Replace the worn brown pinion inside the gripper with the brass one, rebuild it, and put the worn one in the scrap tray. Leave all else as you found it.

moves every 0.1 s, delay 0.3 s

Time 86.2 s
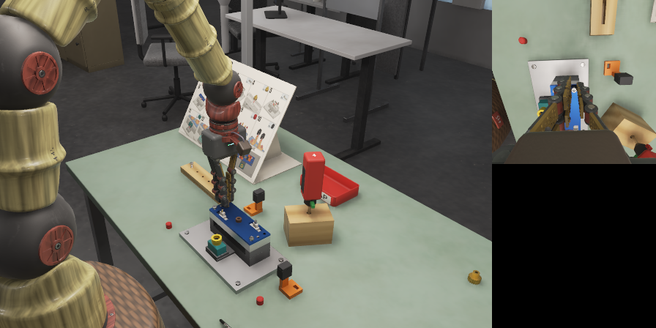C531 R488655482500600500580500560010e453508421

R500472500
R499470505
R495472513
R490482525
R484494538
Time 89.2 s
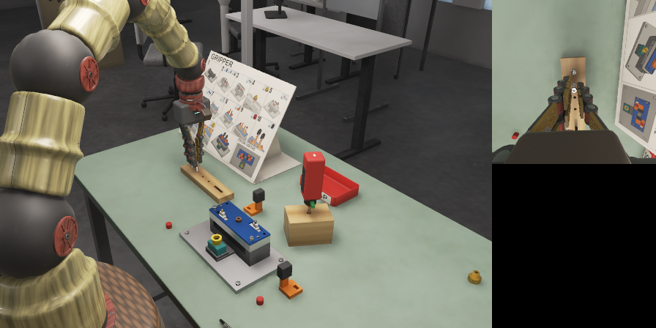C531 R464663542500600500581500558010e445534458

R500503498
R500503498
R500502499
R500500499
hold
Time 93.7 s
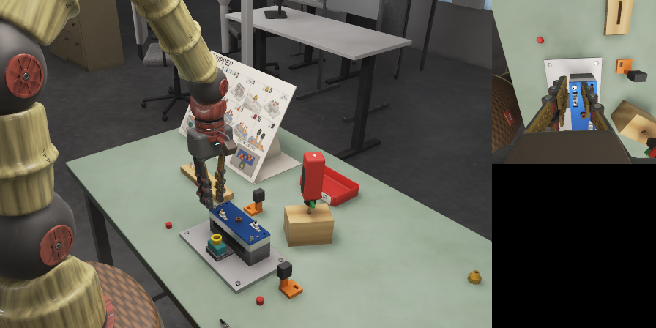C531 R481653477500600500580500560024e449505417

R500500498500500500484
hold
hold
hold
hold
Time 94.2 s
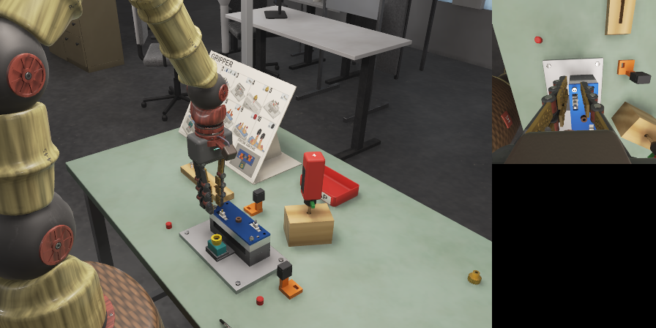C531 R481655477500600500580500560024e449506417

hold
hold
hold
hold
R499498498500500500497
R499498498500500500497
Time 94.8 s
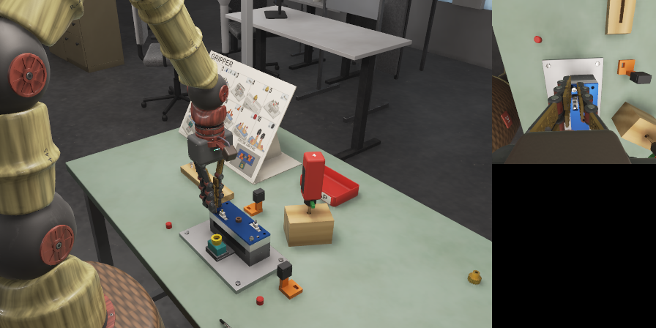C531 R481655476500600500580500560010e449506417

R499498498500500501497
R499498498500500501497
R499498498500500500497
R499498498500500500497
R499498498500500500497
R499498498500501500497
R499498498500501500497
R499498498500500501497
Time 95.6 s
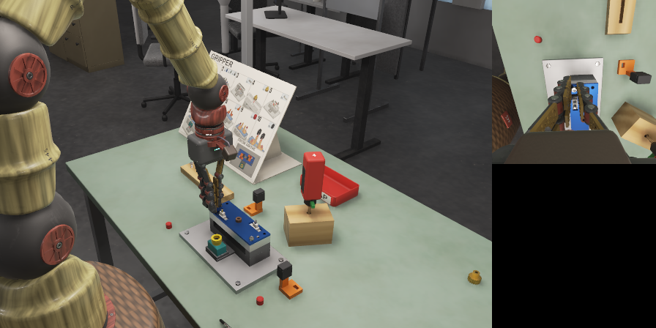C531 R481655476500600500580500560010e449506417

R499498498500500501497
R499499498500500500497
R499499498500500500497
R499498498500500500497
R499495498500500501497
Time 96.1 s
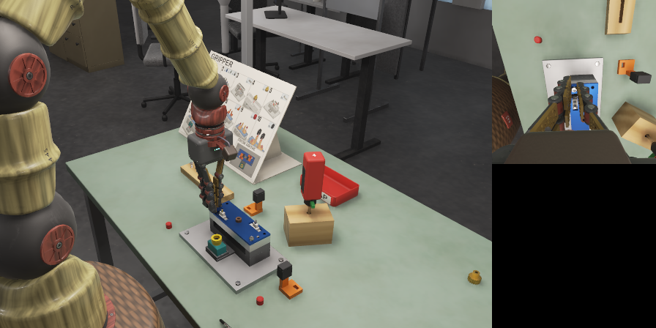C531 R481655476500600500580500559010e449506417

R499489498500500501497
R499483498
R500479499
R501476499
R501470500
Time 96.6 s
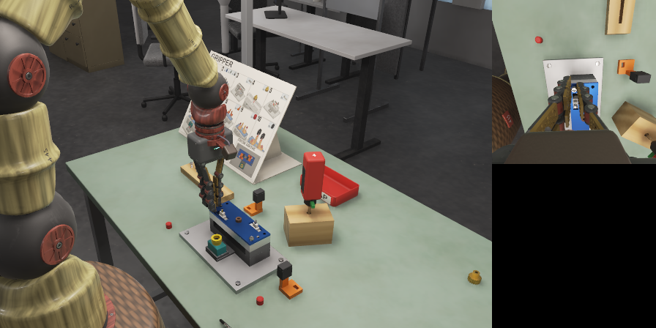C531 R481654476500600500580500559010e449505416

R499469508499500500497
R495475520499500500497
R493487536500500500497
R491500546500500500497
R489508551500500500497
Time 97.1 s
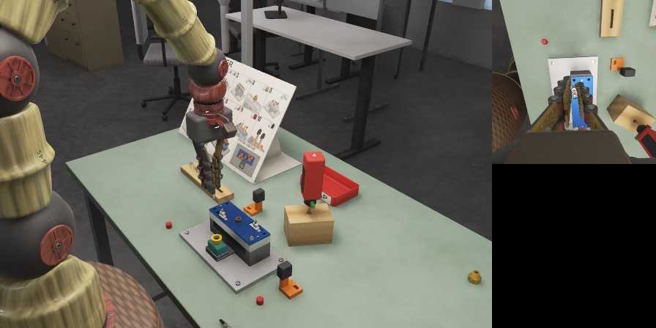C531 R481641477500600500581500559010e445500410

R489512552500500500497
R489513551501501500497
R489514550502501500497
R489514550502500500497
R489517550501500500497
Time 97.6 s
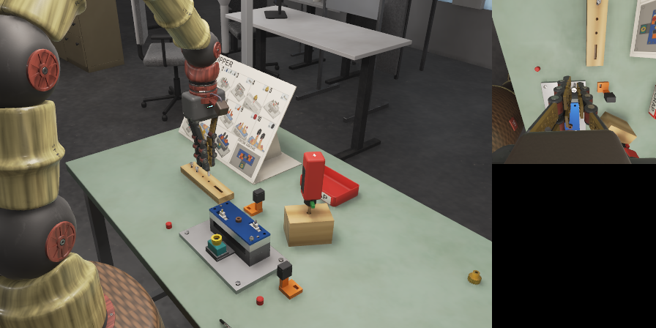C531 R476641501500600499581501559010e446507425

R490522546
R491528540
R494530527
R498525512
R500516501
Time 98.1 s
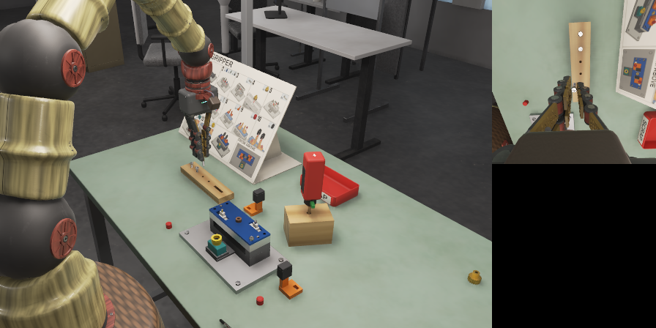C531 R470650528500600498581501559010e446521446

hold
R500500498
hold
hold
hold
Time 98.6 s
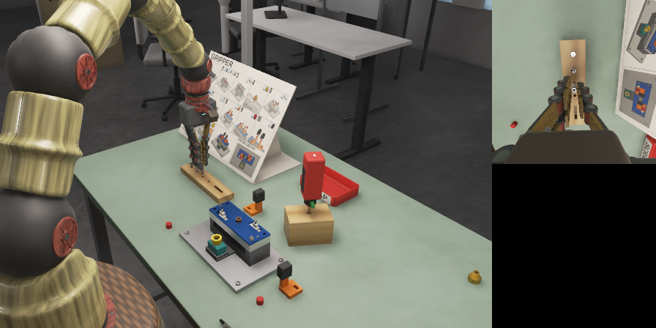C531 R469662536500600499581501559010e447530454

R500498498501500500500
R501500497
R501502497
R500503498
R500503499
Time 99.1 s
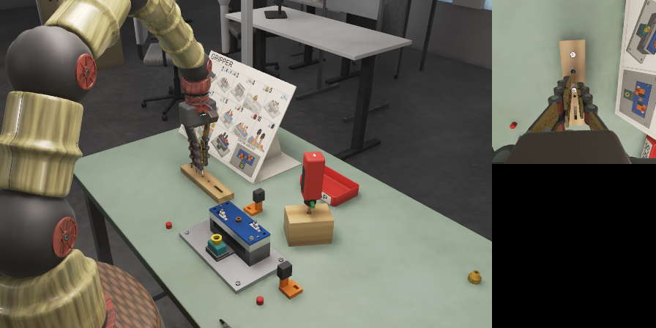C531 R469662536500600500581500559010e447530454

R500503499
R500503498
R500503498
R500503498
R500503499
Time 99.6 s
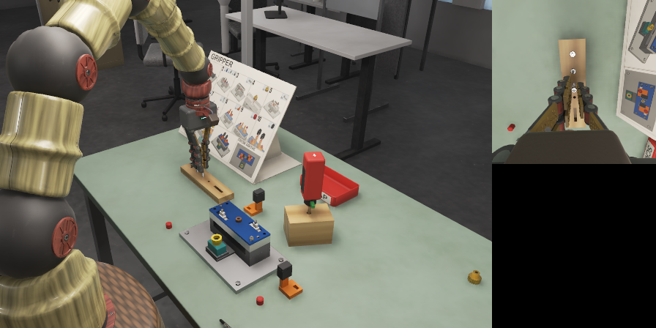C531 R469664536500600500581500559010e447531455

R500503499
hold
hold
hold
hold
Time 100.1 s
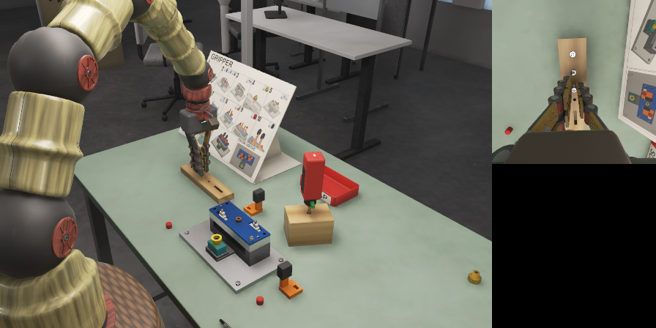C531 R469667536500600500581500559010e448532455

R500498499500500500510
hold
hold
hold
hold
hold
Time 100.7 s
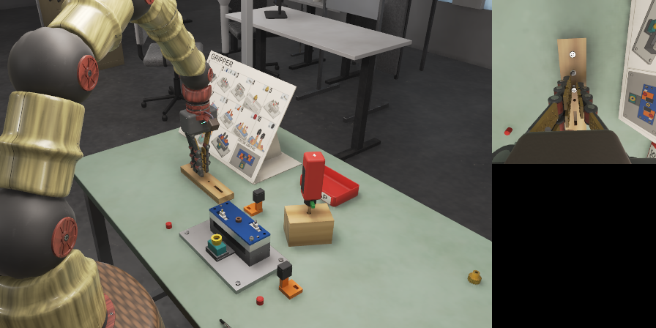C531 R469667536500600500581500559011e448533456

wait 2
R500489498
R500480496500500500504
R504470487
R509468474
R514472462
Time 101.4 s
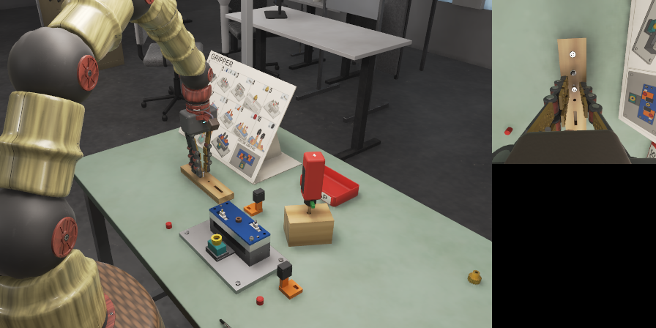C531 R469666536500600500581500559020e447532455

R518479454
R519486450
R519488449
R519490448
R519490448499499500500
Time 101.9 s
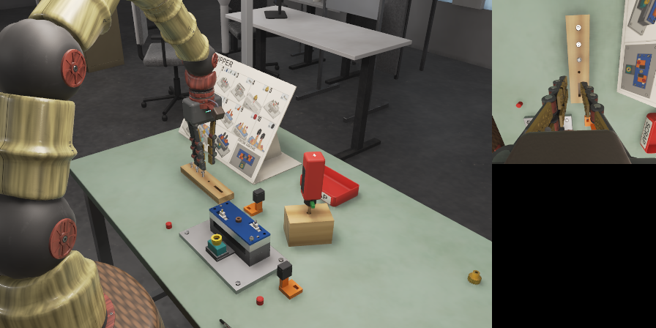C531 R475652519500600501581499559024e449516439

R519490448
R519489448
R519490448
R520490448
R520490448
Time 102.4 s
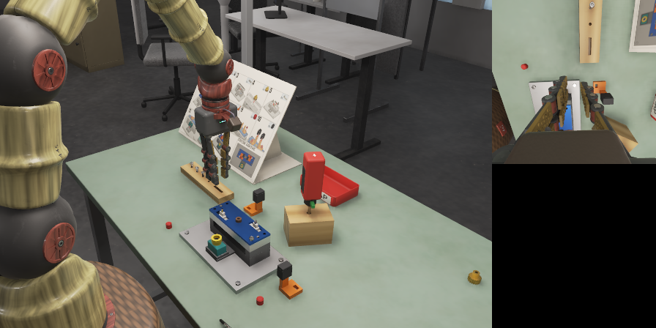C531 R484648495500600501581499559024e451508425

R520490448
R519492448
R519496449499500500500
R517504453
R515512461
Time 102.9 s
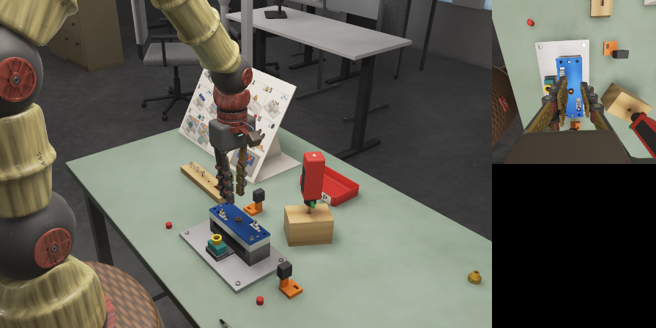C531 R495643469500600501581499559024e451501407

R509518476
R504518491
R500511498
hold
hold
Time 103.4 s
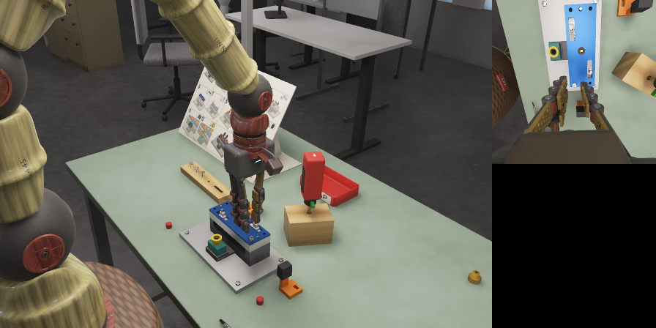C531 R503647448500600501581500559024e453500399

hold
R500504499
R501510499500499500500
R501511499
R501507498
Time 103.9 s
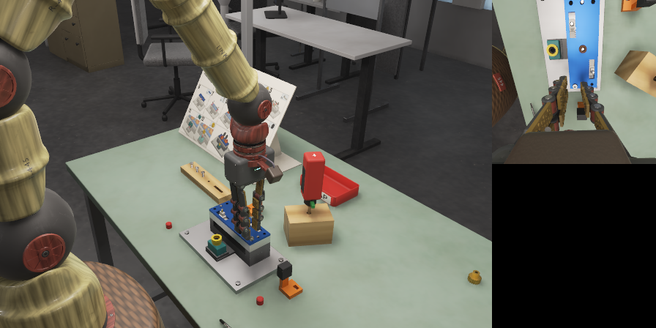C531 R503650448500600500581500559024e455501401

R499503498
hold
hold
R500499499501500500483
Re507499506
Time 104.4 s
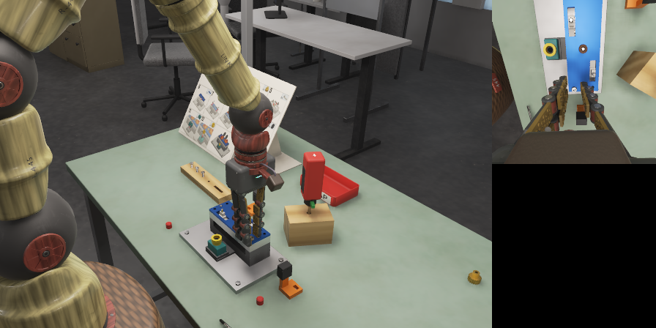C531 R503655448500600500580500560024e457503403

hold
hold
hold
R500498498500500500500
hold
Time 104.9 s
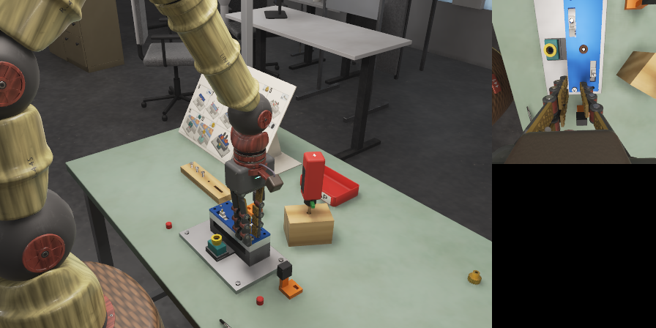C531 R503655448500600501580499560019e457503403

hold
R499499498500500500497
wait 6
R499492498
R500485498
R500480498
R500478499
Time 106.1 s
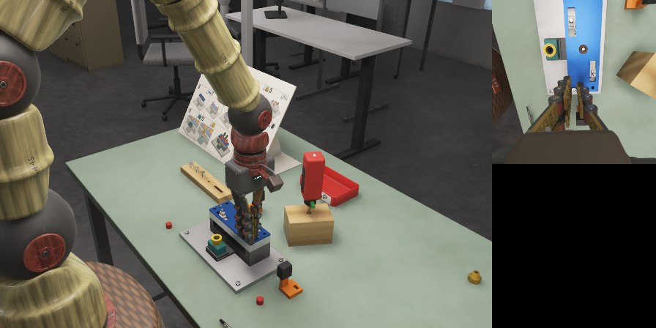C531 R503655448500600501580499560009e457503403

R500473500
R499467503
R495469515
R490476530
R485490543
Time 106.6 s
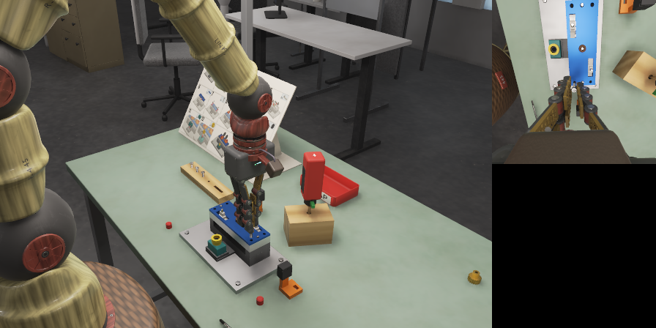C531 R503645447500600501580499560009e452498398

R482500550
R481507552
R481509551
R481510550501501500500
R481510550
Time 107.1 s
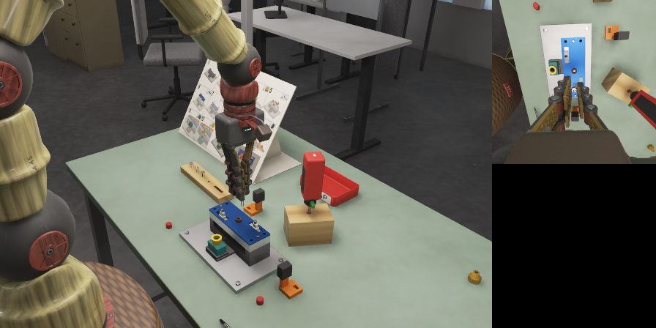C531 R497636464500600500580500560009e449498403

R481511551
R481511552
R481511552
R481511551
R482513550
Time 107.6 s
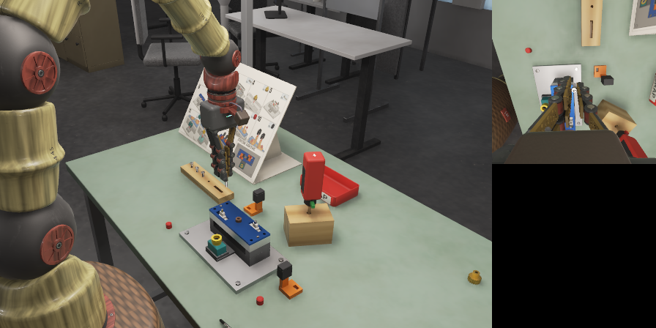C531 R487642492501600499581500559009e450505421

R482516549
R484523544
R487528536
R493528520
R498522506502501500500
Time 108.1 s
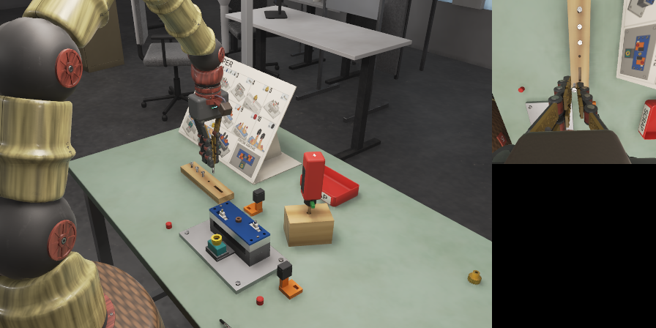C531 R477649519500600499581500559009e449517440

R500511498
R500502497
hold
hold
hold
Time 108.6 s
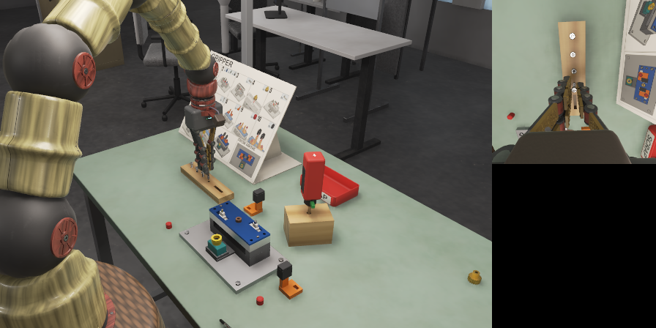C531 R473662529500600500581500559009e449527450

hold
R500499499
R500502498
R500503498
R500503498
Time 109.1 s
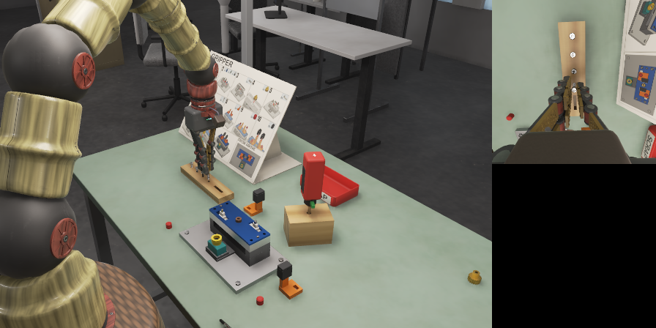C531 R473662530500600500581500559009e449527450

R500502499
R500503499
R500503499
R500504498
R500504498
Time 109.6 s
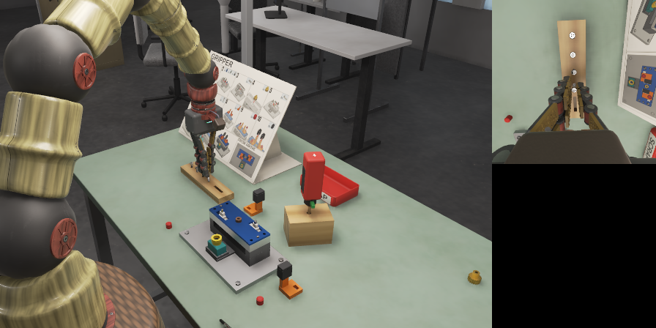C531 R473664529500600500581500559009e449528451

R500504498
R500502499
hold
hold
hold
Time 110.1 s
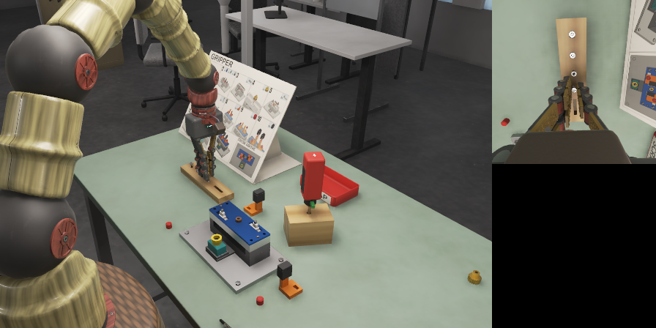C531 R473667529500600500581500559009e450529452

hold
hold
hold
hold
R500498498500500500510
hold
hold
R500498499
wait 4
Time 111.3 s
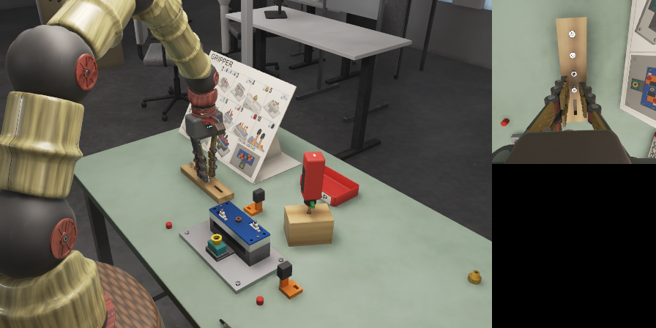C531 R473667529500600500581500559019e450530452

R500488498500500500540
R500478496500499500540
R504467487500499500540
R509465473500500501540
R514467461500500501540
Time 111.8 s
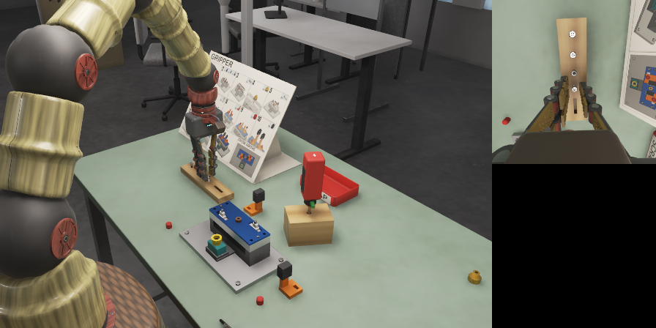C531 R473665529500600500581500559020e450529452

R517473452500500500538
R518479449
R518482448499500500500
R518483447
R518483447
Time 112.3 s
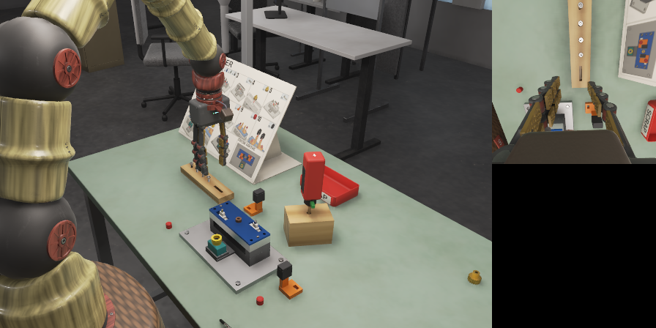C531 R479649512500600501581499559056e450515437

R518484447
R519486446499499500500
R519490446
R519497447
R515512457
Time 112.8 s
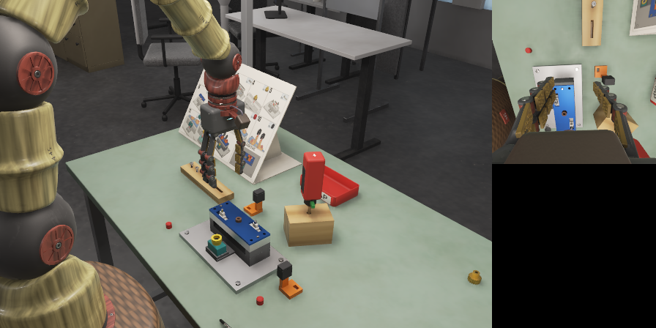C531 R489642485500600501580499559072e450504418

R510525469
R505529484
R502523494
R500512498
hold
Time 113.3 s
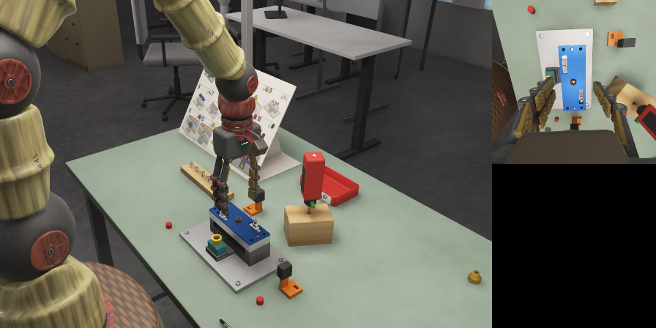C531 R496647464500600501580500560072e452501407

hold
hold
R500504499
R500509499
R500510498
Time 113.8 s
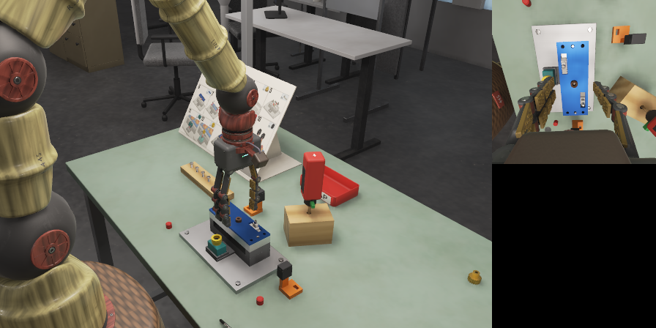C531 R496652464500600500580500560072e454503410

R500508498
R500504498500500500500
hold
hold
R500498499500500500478
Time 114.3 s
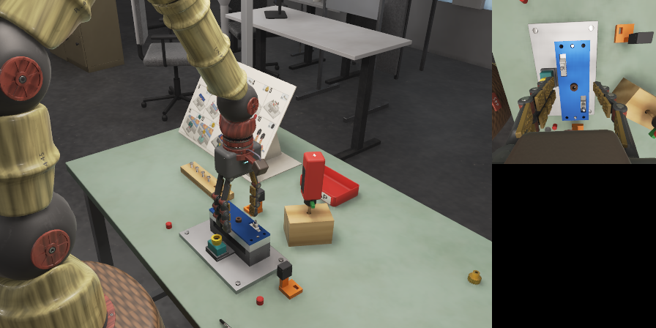C531 R497656464500600500580500560072e456505412

hold
hold
hold
hold
hold
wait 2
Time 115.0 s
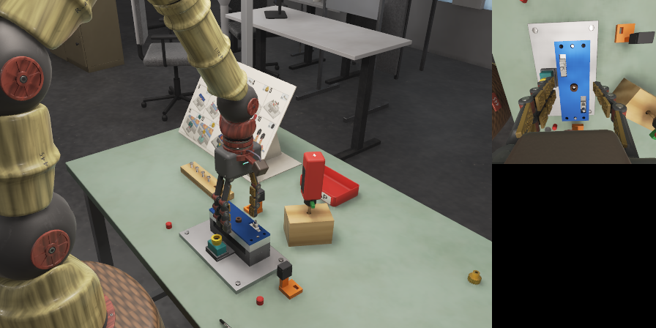C531 R497657464500600500580500560069e456506412

hold
hold
R499498498500500500490
hold
hold
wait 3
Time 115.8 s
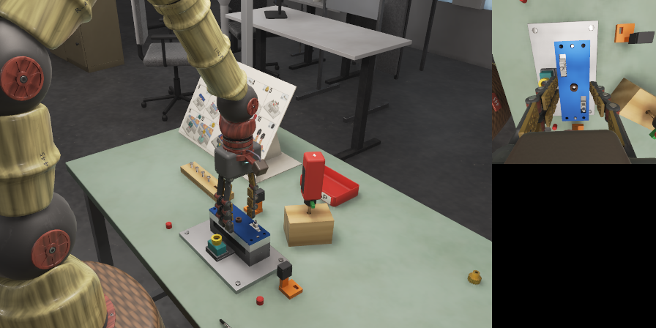C531 R497656464500600500580500560058e456506412

R500494498
R500489498
R499482498
R499476499
R496471504
R492469511
